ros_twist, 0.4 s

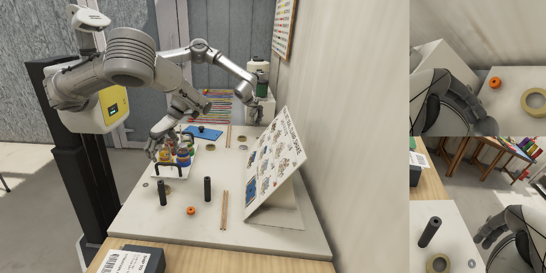R 395 -191 148, 1 0 -100, -79 -61 0, 70, tips 12 8 134, 25 93 135, 7 94 135, -11 44 71. L 770 324 71, 1 0 -100, -65 -76 -1, 24, tips 15 -31 134, 25 -70 135, 6 -72 135, -11 -46 62. Base. Camera 650 -870 583, -13 88 -46, 99 13 -2

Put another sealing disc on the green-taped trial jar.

right_twist: {linear: {x: -0.017, y: -0.090, z: -0.188}, angular: {x: 0.00, y: 0.00, z: -0.99}}
right_gripper: {position: 0.070}
right_thumb: {thumb_x: 0.000, thumb_y: 0.000, thumb_z: 0.000}
right_index: {index_x: 0.000, index_y: 0.000, index_z: 0.000}
right_middle: {middle_x: 0.000, middle_y: 0.000, middle_z: 0.000}
right_ring: {ring_x: 0.000, ring_y: 0.000, ring_z: 0.000}
left_twist: {linear: {x: -0.174, y: -0.149, z: 0.060}, angular: {x: 0.00, y: 0.00, z: -0.05}}
left_gripper: {position: 0.009}
left_thumb: {thumb_x: 0.000, thumb_y: -0.003, thumb_z: -0.001}
left_index: {index_x: 0.000, index_y: 0.002, index_z: -0.001}
left_middle: {middle_x: 0.000, middle_y: 0.000, middle_z: 0.000}
left_ring: {ring_x: 0.000, ring_y: -0.001, ring_z: -0.003}
cmd_vel: {linear: {x: 0.000, y: 0.000}, angular: {z: 0.000}}
